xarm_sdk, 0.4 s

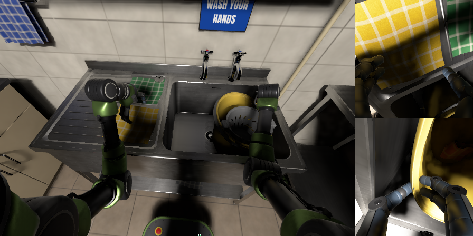R 765 -404 879, 40 -1 -91, -47 86 -22, 8, tips 0 -8 145, 12 18 146, -12 17 146. L 565 236 981, 18 -4 -98, 87 -45 17, 104, tips 0 61 145, 12 -60 146, -12 -60 146. Camera 111 6 1513, 62 5 -78, 9 -100 0
right.set_servo_cartesian([764.9, -404.2, 878.6, -166.7, 20.0, -146.9])
right.set_gripper_position(54)
right.move_thumb(0.0, -7.7, 144.9)
right.move_index(11.5, 17.9, 146.4)
right.move_middle(-11.5, 16.8, 145.8)
left.set_servo_cartesian([565.0, 235.7, 980.8, 170.0, -2.8, 63.0])
left.set_gripper_position(702)
left.move_thumb(0.0, 61.3, 145.2)
left.move_index(11.5, -59.9, 146.1)
left.move_middle(-11.5, -60.0, 146.1)

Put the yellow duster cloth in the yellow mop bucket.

right.set_servo_cartesian([764.8, -404.0, 879.1, -166.5, 19.9, -146.8])
right.set_gripper_position(0)
right.move_thumb(0.0, 5.4, 138.7)
right.move_index(11.5, 7.0, 143.0)
right.move_middle(-11.5, 7.2, 142.7)
left.set_servo_cartesian([553.4, 270.0, 978.9, 171.5, -4.3, 65.4])
left.set_gripper_position(700)
left.move_thumb(0.0, 60.9, 145.1)
left.move_index(11.5, -60.3, 146.1)
left.move_middle(-11.5, -60.3, 146.1)
